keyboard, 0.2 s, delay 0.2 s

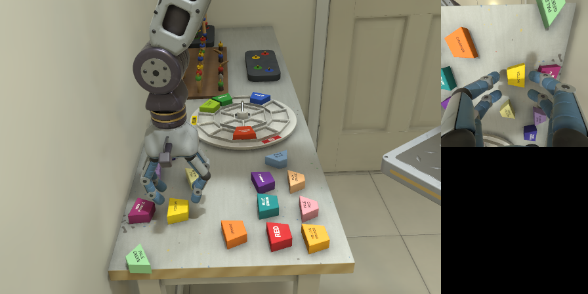R -102 492 629, 0 100 0, -100 0 -1, 48, tips 19 -32 147, 18 32 147, -18 32 146, -18 -32 146. Base. Camera 550, -2 54 84, 100 5 0

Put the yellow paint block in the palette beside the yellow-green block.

> f2
